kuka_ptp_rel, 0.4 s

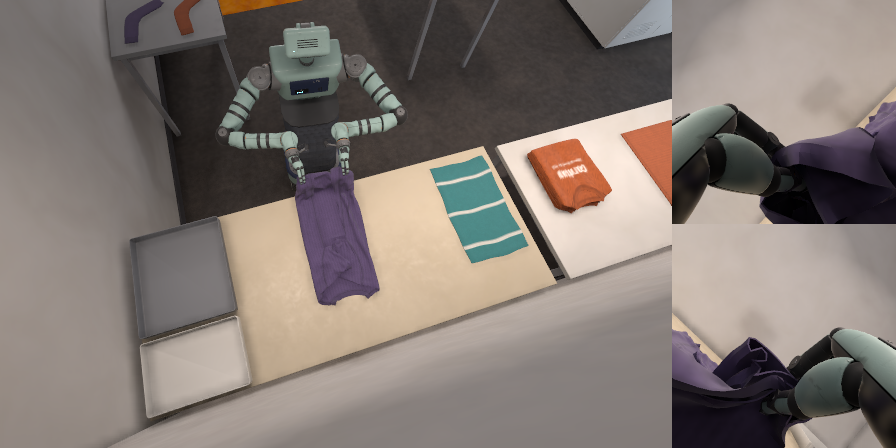R joints 73 57 -61 125 18 -88 111, 610 -106 129, 73 9 -67, 67 9 74, 0, tips 13 32 106, 18 44 106, 4 44 108. L joints 79 52 -68 125 25 -106 123, 599 90 128, 74 -1 -67, -67 1 -74, 0, tips 13 -31 106, 18 -44 106, 3 -39 105. Torso joints 137. Base. Camera 1299 -112 1430, -33 9 -94, 18 98 3

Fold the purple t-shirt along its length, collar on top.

R: PTP_REL {A1 -0.06, A2 0.11, A3 0.07, A4 0.25, A5 0.03, A6 -0.16, A7 0.06}
L: PTP_REL {A1 -0.02, A2 -0.05, A3 0.07, A4 0.19, A5 0.09, A6 -0.30, A7 0.02}
SET_base({forward 96.0, left 3.5, turn_left 0.02})
